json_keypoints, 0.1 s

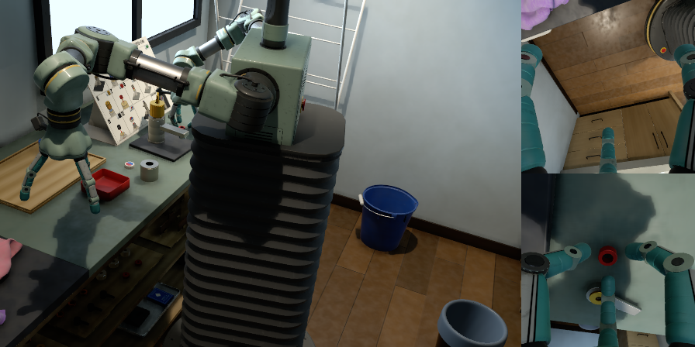R 380 -515 828, 0 0 -100, -47 -88 0, 43, tips 0 -30 146, 26 15 146, -25 15 146. L 348 492 1138, 0 0 -100, 0 -100 0, 142, tips 0 82 147, 71 -41 147, -71 -41 147. Base. Camera -111 1419 1786, 8 -86 -50, -98 -15 11
{"right": {"points": [380.6, -515.1, 948.1, 395.4, -487.4, 828.1, 365.6, -543.1, 828.2], "thumb": [0.0, -30.1, 146.4], "index": [25.8, 14.8, 146.4], "middle": [-25.2, 14.5, 146.4]}, "left": {"points": [348.3, 491.9, 1257.6, 348.0, 410.9, 1137.6, 348.1, 573.0, 1137.7], "thumb": [0.0, 82.0, 146.6], "index": [71.1, -41.0, 146.5], "middle": [-71.1, -41.0, 146.5]}, "base": [0.0, 0.0, 0.000]}

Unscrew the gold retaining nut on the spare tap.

{"right": {"points": [381.6, -513.0, 993.3, 402.3, -476.8, 873.3, 360.2, -549.1, 873.4], "thumb": [0.0, -40.2, 146.3], "index": [34.7, 20.3, 146.4], "middle": [-34.3, 19.5, 146.4]}, "left": {"points": [347.9, 492.2, 1257.7, 347.8, 411.1, 1137.7, 347.7, 573.2, 1137.6]}, "base": [-0.1, 0.0, 0.000]}
